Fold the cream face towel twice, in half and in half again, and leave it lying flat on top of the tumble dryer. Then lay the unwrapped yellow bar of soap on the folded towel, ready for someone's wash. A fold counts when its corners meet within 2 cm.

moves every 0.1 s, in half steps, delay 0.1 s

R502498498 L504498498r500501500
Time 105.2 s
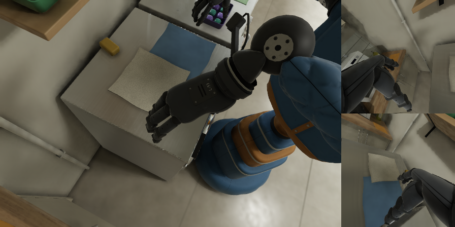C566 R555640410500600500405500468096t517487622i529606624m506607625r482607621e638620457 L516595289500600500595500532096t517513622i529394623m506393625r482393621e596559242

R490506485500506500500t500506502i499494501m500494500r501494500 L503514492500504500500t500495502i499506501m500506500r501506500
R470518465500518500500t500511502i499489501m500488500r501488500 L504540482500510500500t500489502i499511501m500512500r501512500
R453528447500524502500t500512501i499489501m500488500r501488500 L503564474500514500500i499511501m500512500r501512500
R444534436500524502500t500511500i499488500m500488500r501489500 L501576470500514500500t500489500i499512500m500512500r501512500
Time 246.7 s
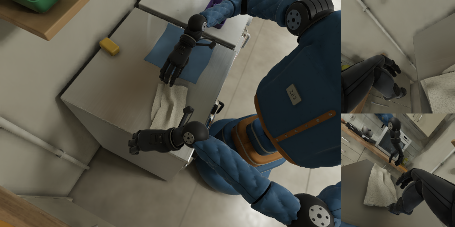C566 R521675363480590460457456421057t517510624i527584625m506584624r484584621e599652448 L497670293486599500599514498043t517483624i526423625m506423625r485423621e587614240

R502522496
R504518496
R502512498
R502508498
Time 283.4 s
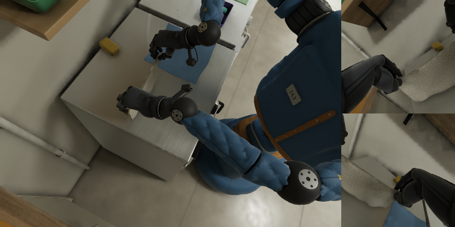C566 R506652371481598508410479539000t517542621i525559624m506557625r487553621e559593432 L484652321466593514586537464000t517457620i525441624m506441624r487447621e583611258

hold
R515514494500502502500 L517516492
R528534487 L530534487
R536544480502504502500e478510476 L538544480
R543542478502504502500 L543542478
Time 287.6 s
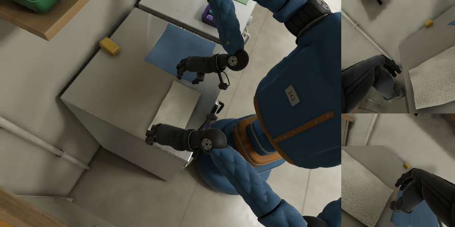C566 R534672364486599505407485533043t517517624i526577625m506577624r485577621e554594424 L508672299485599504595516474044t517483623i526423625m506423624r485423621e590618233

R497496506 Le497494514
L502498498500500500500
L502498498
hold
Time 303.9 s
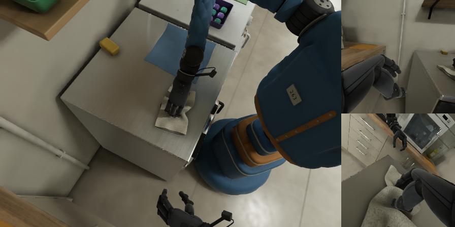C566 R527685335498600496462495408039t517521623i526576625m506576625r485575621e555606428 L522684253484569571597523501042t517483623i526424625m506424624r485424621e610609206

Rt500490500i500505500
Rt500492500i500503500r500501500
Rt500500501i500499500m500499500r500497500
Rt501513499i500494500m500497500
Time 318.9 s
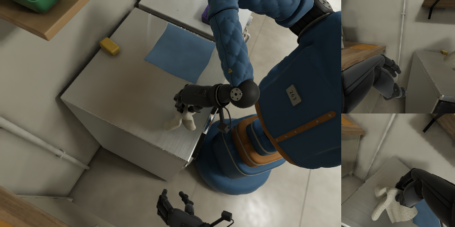C566 R529651317495600502410495544004t510540622i524557624m506563625r487556622e546585380 L522684253484569571597523501042t517483623i526424625m506424624r485424621e610609206

hold
hold
Rr500495498
Rr500494498
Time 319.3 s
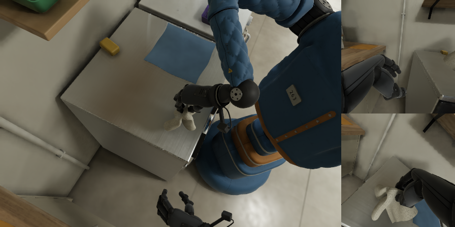C566 R529651317495600502410495544004t510540622i524557624m506563625r487556622e546585380 L522684253484569571597523501042t517483623i526424625m506424624r485424621e610609206

hold
hold
Rr500496498
hold
hold
Rr500495498
Rr500494498
hold
hold
Rr500496498
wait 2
Rr500495498
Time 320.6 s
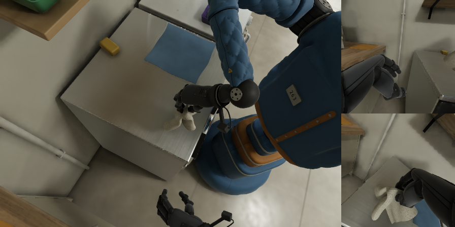C566 R529651317495600502410495544004t510540622i524557624m506563625r487556621e546585380 L522684253484569571597523501042t517483623i526424625m506424624r485424621e610609206

hold
hold
hold
hold
hold
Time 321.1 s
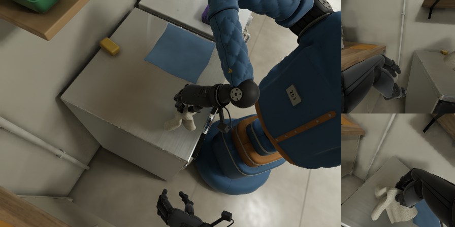C566 R529651317495600502410495544004t510540622i524557624m506563625r487556621e546585380 L522684253484569571597523501042t517483623i526424625m506424624r485424621e610609206

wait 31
Rt510529486
hold
hold
hold
Rr500494498
hold
Rr500495498
Rr500496498
hold
hold
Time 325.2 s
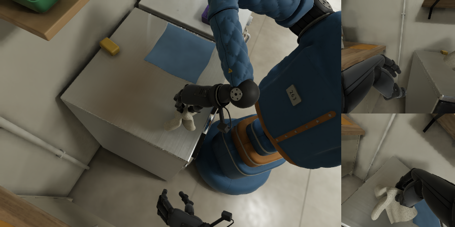C566 R529651317495600502410495544004t510540622i524557624m506563625r487556621e546585380 L522684253484569571597523501042t517483623i526424625m506424624r485424621e610609206

Rr500495498
hold
hold
hold
hold
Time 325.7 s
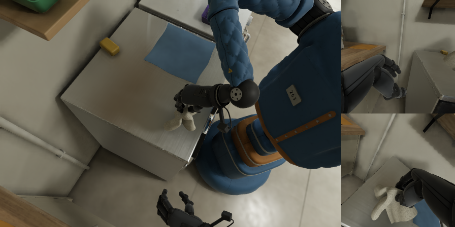C566 R529651317495600502410495544004t510540622i524557624m506563625r487556621e546585380 L522684253484569571597523501042t517483623i526424625m506424624r485424621e610609206

hold
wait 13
R498496504500506500500 L509478507510488497500t500501500i500499500m500498500r500499500
R496494504500510500500e503492492 L517460510519476496500t500505500i500495500m500495500r500495500
R496494504500508500500e505486490 L519462508517480496500
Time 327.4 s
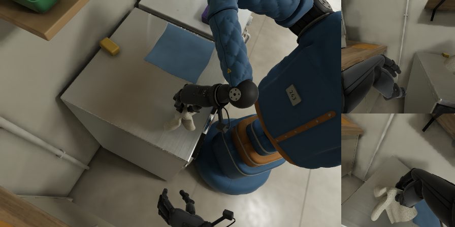C566 R528651318495600502412495547004t510540622i524557624m506563625r487556621e546584380 L523680254478564573597520511045t517484623i526423625m506422624r485422621e616611201

R498494502500506500500 L515470508510488497500
R498496504 L509476511508490499500
R498496504500504500500 L509478511508490499500
R498494504500504502500e503494494 L511476509508490499500e526524487
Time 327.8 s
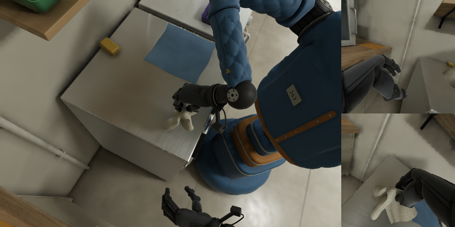C566 R527650318496600503414495550004t510540622i524557624m506563625r487556621e547583379 L525675256473559576596518521051t517487623i527419625m506419624r484419621e623616196

R498494502500506502500e503492494 L515474514510490499500e515502492
R496494504500506500500 L516472524510490497500
R495494506500506500500 L515472528510488497500
R495494506500506500500 L513472526510486497500
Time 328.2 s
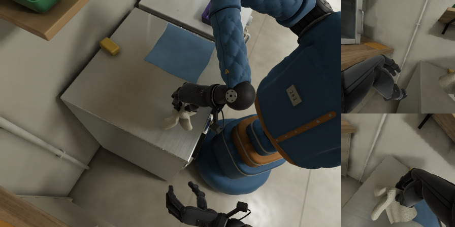C566 R526650318495600503416494554004t510540622i524557624m506563625r487556621e547581379 L527669259467554578594514530052t517487623i527419625m506419624r484419621e623609196

R496494504500506500500 L517474530513482495500
R494492503500508500500 L519474546519478496500
R489492505500512500500 L520480560523474494500
R489492507500512500500e503494492 L519490568523472492500
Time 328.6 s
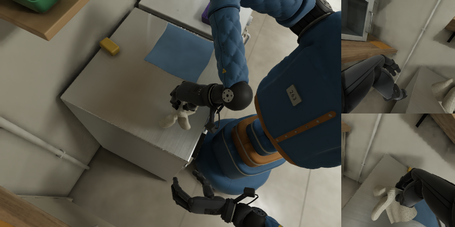C566 R524649319495600503419494559004t510540622i524557623m506563625r487556621e547582378 L531664268456545578589506546052t517487623i527419625m506419624r484419621e618601200

R491492507500512500500e505488490 L519498570521472492500
R491490505500512500500e507484489 L519500570523472494500
R494492503500510500500e505490488 L518498572523472494500
R498494502e503496494 L518498572523472494500
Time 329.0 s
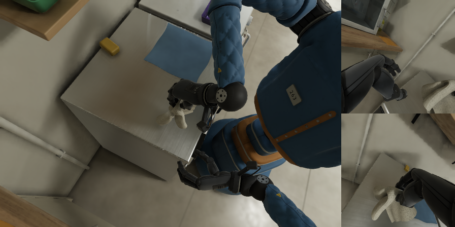C566 R522648320496600504425495565004t510540622i524557623m506563625r487556621e548579376 L534664283442534574577492564052t517487623i527419625m506419624r484419621e607604208

L516496572523472494500
L519498570523472494500
L517496566523472494500
L514496554523472494500
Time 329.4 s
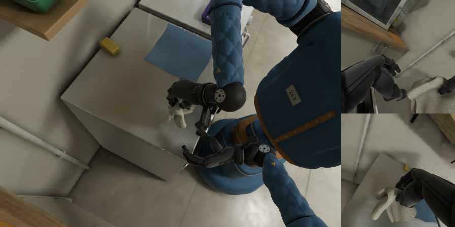C566 R522647320496600504425495566004t510540622i524557623m506563625r487556621e549578376 L537664296430527566563478575052t517487623i527419625m506419624r484419621e599610218

L510498537519476496500
R502498500 L506498519510488499500
hold
hold
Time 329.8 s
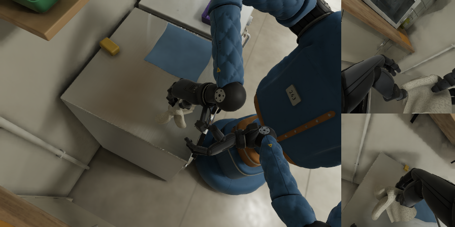C566 R522647320496600504425495566004t510540622i524557623m506563625r487556621e549578376 L538664302422521559552468580052t517487623i527419625m506419624r484419621e593618227

L502498500500500500500
hold
hold
hold
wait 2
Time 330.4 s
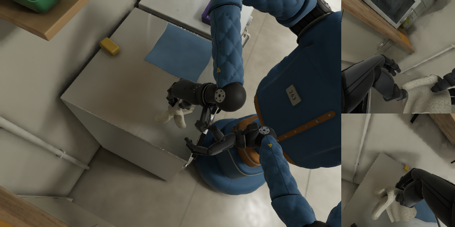C566 R522647320496600504425495566004t510540622i524557623m506563625r487556621e549578376 L538664302422522559552468580052t517487623i527419625m506419624r484419621e593618227

hold
L487502511t500496500i500504500m500504500r500504500
L471506523t500491500m500502500
L467508529t500497500i500502500r500502500
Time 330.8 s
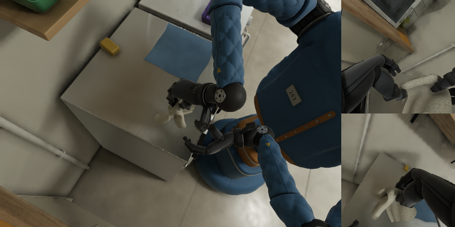C566 R522647320496600504425495566004t510540622i524557623m506563625r487556621e549578376 L535665305422521559552468580046t517484624i526422625m506422624r485422621e592619230

L467506529t500494500i500503500m500502500r500501500
L469506525t500502500i500501500
L476506522
L487504513
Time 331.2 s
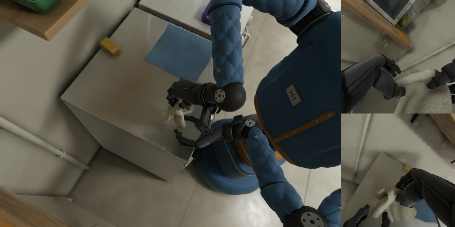C566 R522647320496600504425495566004t510540622i524557623m506563625r487556621e549578376 L528666310422521559552468580041t517481624i526424625m506423624r485422621e590620235

hold
hold
Lt500497500i500502500m500503500r500503500
L502496500t500495500i500505500m500505500r500505500
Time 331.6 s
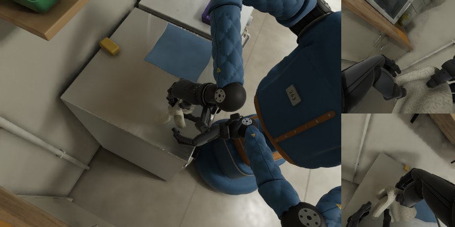C566 R522647320496600504425495566004t510540622i524557623m506563625r487556621e549578376 L527667311422522559552468580043t517483624i526424625m506424624r485423621e589620236

hold
Lt500496500i500504500m500505500r500505500
Lt500496500i500504500m500505500r500505500
Lt500496500i500504500m500505500r500505500
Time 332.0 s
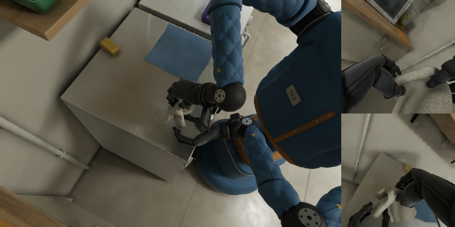C566 R522647320496600504425495566004t510540622i524557623m506563625r487556621e549578376 L527667311422522559552468580031t517478624i526430625m506431624r485430621e589620236

Lt500496500i500504500m500505500r500505500
Lt500496500i500504500m500505500r500505500
Lt500496500i500504500m500505500r500505500
Lt500496500i500505500m500505500r500505500
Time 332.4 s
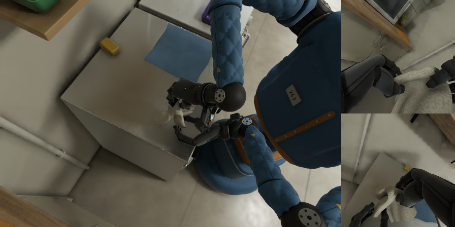C566 R522647320496600504425495566004t510540622i524557623m506563625r487556621e549578376 L527667311422522559552468580021t517473624i525435625m506437624r486436621e589620236

Lt500495500i500505500m500505500r500505500
Lt500495500i500505500m500505500r500505500
Lt500495500i500505500m500505500r500505500
Lt500495500i500505500m500505500r500505500
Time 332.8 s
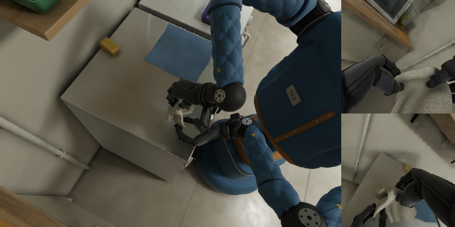C566 R522647320496600504425495566004t510540622i524557623m506563625r487556621e549578376 L527667311422522559552468580009t517468624i525441625m506443625r486442621e589620236

Lt500495500i500505500m500505500r500505500
Lt500494500i499505500m500505500r500505500
Lt500493500i499506500m500506500r500505500
Lt500497499i499507499m500506499r500505500
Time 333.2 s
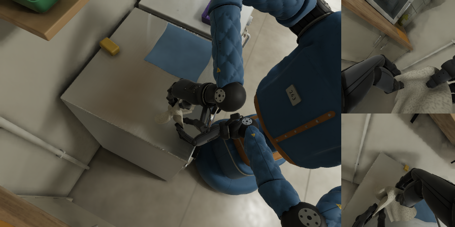C566 R522647320496600504425495566004t510540622i524557623m506563625r487556621e549578376 L527667311422522559552468580005t516466625i524444626m506447626r487448621e589620236

Li499509498m500506499r500505500
Lt502480494i499511496m500506497
Lt504467488i499516493m500509495
Lt506457481i498521490m500511493
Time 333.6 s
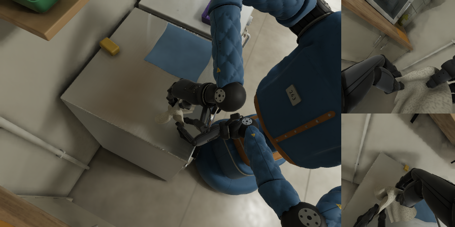C566 R522647320496600504425495566004t510540622i524557623m506563625r487556621e549578376 L527667311422522559552468580003t516467625i524446626m506449626r487453621e589620236

hold
hold
Li498523489
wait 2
R502478500 L504474498
R502458500 L506448497
